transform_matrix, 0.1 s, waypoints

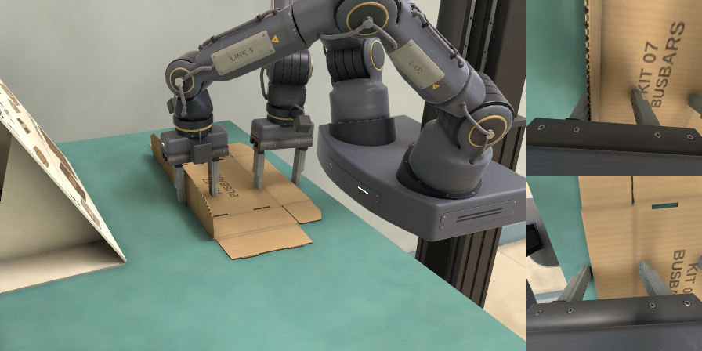R 366 41 894, 6 0 -100, 100 2 6, 72. L 529 41 894, -4 0 -100, -100 0 4, 50. Base. Camera 823 981 1380, -37 -83 -42, -92 40 4
right matrix: -0.016 0.998 0.055 0.366 1.000 0.016 0.000 0.041 -0.001 0.055 -0.998 0.894; gripper: 0.072
left matrix: 0.003 -0.999 -0.042 0.529 -1.000 -0.003 -0.002 0.041 0.002 0.042 -0.999 0.894; gripper: 0.050
base: 0.000 0.000 0.000

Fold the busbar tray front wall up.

right matrix: 0.001 0.998 0.065 0.380 1.000 -0.001 0.003 0.040 0.003 0.065 -0.998 0.891; gripper: 0.070
left matrix: 0.002 -0.999 -0.054 0.528 -1.000 -0.002 0.003 0.042 -0.003 0.054 -0.999 0.887
base: 0.000 0.001 0.000
